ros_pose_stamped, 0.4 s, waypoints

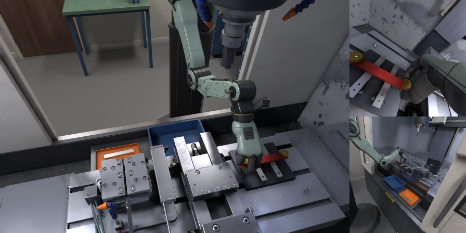R 597 482 1021, 0 0 -100, 85 53 1, 42, tips 19 26 149, 31 87 150, 9 87 150, -13 49 79. Base. Camera 1119 414 1730, -64 -26 -73, -39 92 2
pose: {position: {x: 0.5969, y: 0.4822, z: 1.0213}, orientation: {x: 0.486, y: 0.874, z: 0.002, w: 0.001}}
gripper: {position: 0.0420}
thumb: {thumb_x: 0.0191, thumb_y: 0.0258, thumb_z: 0.1490}
index: {index_x: 0.0305, index_y: 0.0868, index_z: 0.1496}
middle: {middle_x: 0.0085, middle_y: 0.0870, middle_z: 0.1497}
ring: {ring_x: -0.0133, ring_y: 0.0487, ring_z: 0.0792}
base: {forward: 0.0000, left: 0.0000, turn_left: 0.000}

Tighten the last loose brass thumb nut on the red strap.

pose: {position: {x: 0.6083, y: 0.4904, z: 1.0219}, orientation: {x: 0.486, y: 0.874, z: 0.002, w: 0.001}}
gripper: {position: 0.0423}
thumb: {thumb_x: 0.0191, thumb_y: 0.0256, thumb_z: 0.1486}
index: {index_x: 0.0305, index_y: 0.0865, index_z: 0.1496}
middle: {middle_x: 0.0081, middle_y: 0.0867, middle_z: 0.1497}
ring: {ring_x: -0.0133, ring_y: 0.0488, ring_z: 0.0789}
base: {forward: -0.0001, left: 0.0000, turn_left: 0.000}
